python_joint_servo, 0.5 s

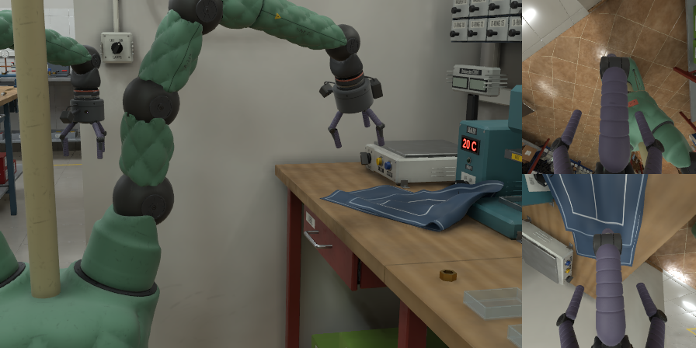R joints 69 -15 10 92 3 50 49, 212 -687 1045, 28 -32 -90, -78 47 -41, 102. L joints -33 27 11 82 -18 73 40, 493 -49 974, 0 0 -100, 0 -100 0, 102. Torso joints 62. Camera -1183 -184 1269, 96 -18 -21, -18 -98 1
right.servo_j([1.210, -0.260, 0.181, 1.607, 0.058, 0.874, 0.862])
right.gripper.move(0.102)
left.servo_j([-0.576, 0.474, 0.186, 1.425, -0.306, 1.267, 0.700])
left.gripper.move(0.102)
torso.move(0.062)

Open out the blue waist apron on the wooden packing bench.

right.servo_j([1.338, -0.253, 0.190, 1.596, 0.129, 0.752, 1.132])
